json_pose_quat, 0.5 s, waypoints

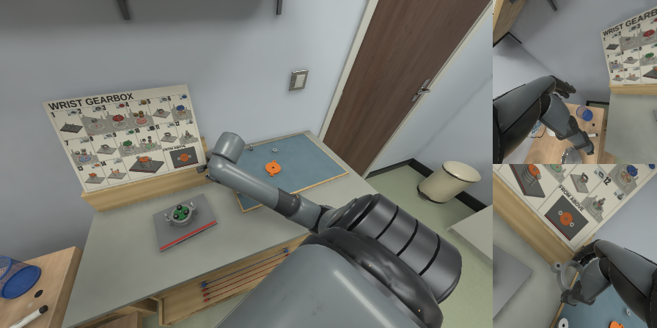R 531 -238 120, 3 -2 -100, 99 -15 4, 64, tips 17 8 124, 27 87 125, 6 89 125, -14 43 57. L 480 217 432, 0 0 -100, -92 -40 0, 96, tips 17 13 122, 29 -106 123, 6 -107 125, -18 -107 121. Base. Head -38 45. Camera 114 -51 603, 55 -44 -71, -62 -78 0
{"right": {"position": [0.531, -0.238, 0.120], "rotation": [0.020, 0.757, 0.653, 0.004], "gripper": 0.064, "thumb": [0.017, 0.008, 0.124], "index": [0.027, 0.087, 0.125], "middle": [0.006, 0.089, 0.125], "ring": [-0.014, 0.043, 0.057]}, "left": {"position": [0.480, 0.217, 0.432], "rotation": [0.001, 0.835, -0.550, -0.002], "gripper": 0.096, "thumb": [0.017, 0.013, 0.122], "index": [0.029, -0.106, 0.123], "middle": [0.006, -0.107, 0.125], "ring": [-0.018, -0.107, 0.121]}, "base": [0.000, 0.000, 0.000], "head": [-0.671, 0.786]}

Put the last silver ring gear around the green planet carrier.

{"right": {"position": [0.493, -0.061, 0.122], "rotation": [0.022, 0.802, 0.597, 0.004], "gripper": 0.050, "thumb": [0.019, 0.034, 0.121], "index": [0.026, 0.074, 0.124], "middle": [0.006, 0.076, 0.123], "ring": [-0.013, 0.043, 0.057]}, "left": {"position": [0.480, 0.218, 0.432], "rotation": [0.001, 0.835, -0.551, -0.001]}}
